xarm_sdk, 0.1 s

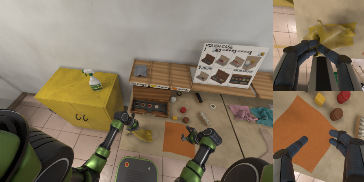R 399 -345 934, 50 0 -86, 55 -77 32, 51, tips 0 -34 145, 12 33 147, -12 33 147. L 367 76 936, 1 0 -100, -1 -100 0, 0, tips 0 6 143, 12 -11 145, -12 -10 145. Base. Camera 105 10 1811, 59 9 -80, 14 -99 0
right.set_servo_cartesian([398.8, -344.6, 933.7, 159.5, -22.6, 44.1])
right.set_gripper_position(341)
right.move_thumb(0.0, -34.5, 145.3)
right.move_index(11.5, 33.1, 146.6)
right.move_middle(-11.5, 33.1, 147.0)
left.set_servo_cartesian([366.9, 75.8, 935.9, 180.0, -0.3, -0.5])
left.set_gripper_position(0)
left.move_thumb(0.0, 6.0, 143.0)
left.move_index(11.5, -10.8, 145.2)
left.move_middle(-11.5, -9.9, 145.1)
base.move(0.0, 0.0, 0.0)

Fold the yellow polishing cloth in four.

right.set_servo_cartesian([398.9, -344.7, 933.6, 159.5, -22.6, 44.0])
right.set_gripper_position(343)
right.move_thumb(0.0, -34.9, 145.6)
right.move_index(11.5, 33.9, 147.0)
right.move_middle(-11.5, 33.2, 147.0)
left.set_servo_cartesian([368.1, 81.1, 968.0, 180.0, -0.2, -0.5])
left.move_thumb(0.0, 3.3, 141.9)
left.move_index(11.5, -8.6, 144.5)
left.move_middle(-11.5, -7.5, 144.1)
base.move(0.0, 0.1, 0.0)
